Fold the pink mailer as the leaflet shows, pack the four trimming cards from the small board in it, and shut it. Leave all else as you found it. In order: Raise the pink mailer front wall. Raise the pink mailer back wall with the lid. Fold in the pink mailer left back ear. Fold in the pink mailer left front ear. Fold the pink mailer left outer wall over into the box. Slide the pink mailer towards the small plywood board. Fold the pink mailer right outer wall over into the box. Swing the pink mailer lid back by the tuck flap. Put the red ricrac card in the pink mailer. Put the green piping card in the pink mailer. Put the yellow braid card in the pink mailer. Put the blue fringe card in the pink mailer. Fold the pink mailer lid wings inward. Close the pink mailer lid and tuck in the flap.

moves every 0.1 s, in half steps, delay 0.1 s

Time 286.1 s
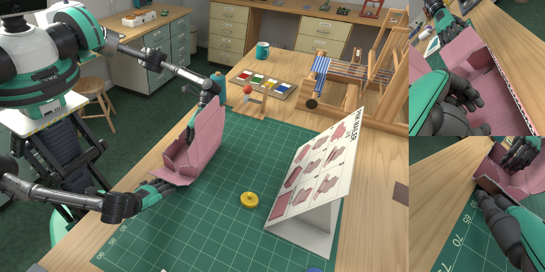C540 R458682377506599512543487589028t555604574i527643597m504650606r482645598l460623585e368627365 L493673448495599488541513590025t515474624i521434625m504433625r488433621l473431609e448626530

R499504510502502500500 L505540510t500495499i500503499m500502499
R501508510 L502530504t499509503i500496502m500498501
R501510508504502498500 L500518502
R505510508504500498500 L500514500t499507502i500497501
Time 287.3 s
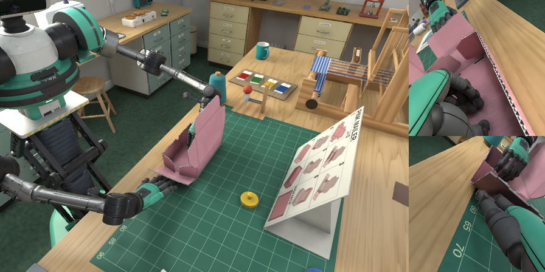C540 R460684382509598518544480588027t555604574i527643597m504649608r482644598l460623585e368628366 L494680450495599489541512590020t516468623i521434625m504434626r488433621l473431609e447628529

Rm500507491 Lt497514502
R504498502m500507490 Lt497515502
Rm500507489 Lt497515502
R502500498m500507488 L500516504t497522502i500494500m500494500r500494500l500494500
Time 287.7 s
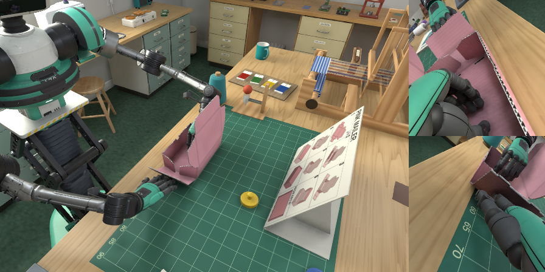C540 R460684382509598518544480588027t555604574i527643597m504649608r482645598l460623585e368628366 L494680449495599489541512590021t516470624i521434625m504434626r488433621l473431609e447628528

R499504494500500500500m500507488 L500510504498500502500t497530500i500489500m500489500r500489500l500489500
R497506488498500500500m500507490 L498502502494500503500t497537499i500484500m500484500r500487500l500486500
R497506488m500505494 L496492500492500503500t498541495i500483500m500483500r500485500l500486500e499496510
R497504492m500499504 L496484496490500505500t500538492i500483500m500482500r500482500l500486498
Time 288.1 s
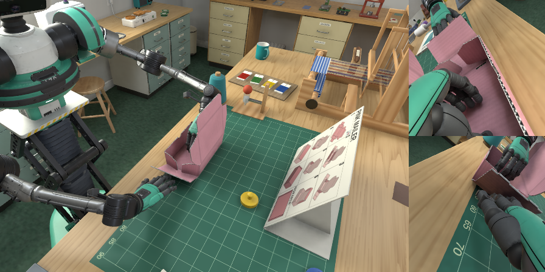C540 R459684381509598518544480588031t555604574i527643597m504656596r482645597l460623585e368628366 L493679449495599488541513590050t514488625i521423626m504423626r488423621l473420609e447628529

Rm500497507 L493476491486500505500t501528492i500483500m500483500r500481500l500487496
Rm500496507 L488472483486500505500t502503500i500486500m500483500r500484500l500489495
R498500500 L488474481486500505500t501496502i500484496m500483497r500484497l499485492
L486478479487500507500t501501498i500483492m500483493r500482493l499483490
